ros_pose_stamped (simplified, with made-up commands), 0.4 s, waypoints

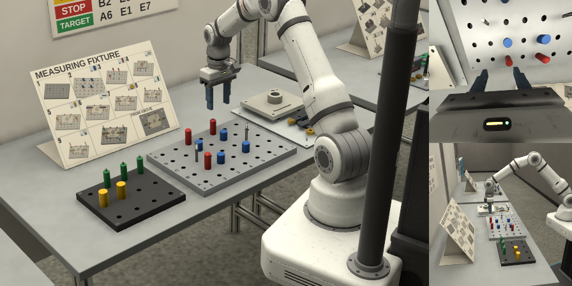R 597 -285 123, 0 1 -100, 25 97 0, 57. Camera -390 1185 949, 49 -72 -48, -83 -56 0
pose: {position: {x: 0.5967, y: -0.2846, z: 0.1226}, orientation: {x: -0.128, y: -0.992, z: -0.002, w: 0.002}}
gripper: {position: 0.0569}

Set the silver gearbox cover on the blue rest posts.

pose: {position: {x: 0.5668, y: -0.4318, z: 0.1430}, orientation: {x: -0.129, y: -0.992, z: -0.003, w: 0.001}}
gripper: {position: 0.0660}
